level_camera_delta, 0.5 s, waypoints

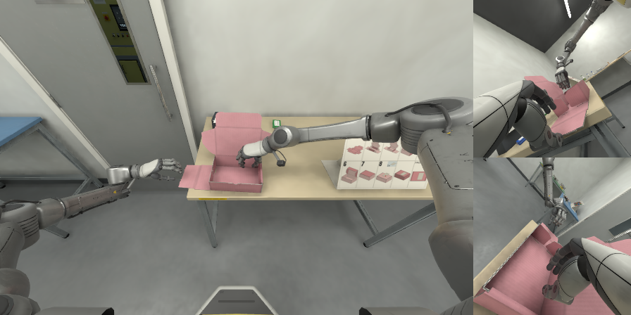R 55 536 486, -4 97 23, -99 -7 12, 29, tips 15 28 134, 25 74 136, 6 74 135, -11 74 131. L -290 592 472, 72 67 19, -65 74 -17, 49, tips 13 -18 134, 25 -83 136, 7 -83 135, -11 -84 131. Base. Head 0 45. Camera 636, 0 71 71, 100 0 0

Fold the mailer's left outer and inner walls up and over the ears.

R479582500514500499501t499500500i500500499m500500500r500500500 L544531499500500501498t500498500i500501500m500501500r500500500 B500500500
